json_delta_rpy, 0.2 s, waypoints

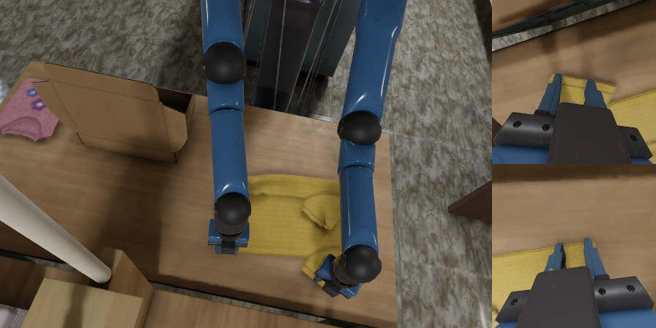R 688 55 18, 9 2 -100, 29 -96 1, 32. L 686 329 17, 0 0 -100, -32 -95 0, 39. Base. Camera 929 99 901, -49 -8 -87, -32 94 10

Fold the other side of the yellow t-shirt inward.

{"right": {"position": {"x": -1.3, "y": -0.3, "z": -2.2}, "rotation": {"roll": -0.1, "pitch": 0.1, "yaw": 0.0}}, "left": {"position": {"x": 0.4, "y": 0.2, "z": -3.7}}, "base": {"forward": -0.5, "left": 0.0, "turn_left": 0.0}}
